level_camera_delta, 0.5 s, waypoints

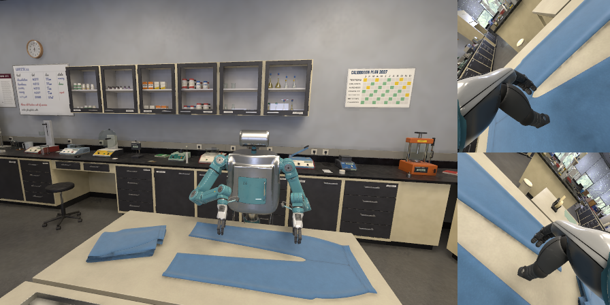R -26 659 1144, 0 100 0, -19 0 -98, 63, tips 15 8 124, 21 85 126, 4 86 125. L 393 691 1122, 0 100 4, 10 -4 99, 62, tips 15 -8 124, 21 -85 126, 4 -86 125. Base. Camera 778, 0 18 98, 100 -1 0

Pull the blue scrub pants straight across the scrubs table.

R437508441499501500481t500504500i500497499m500496500 L548501424497489500482t500496500i500502500m500504500
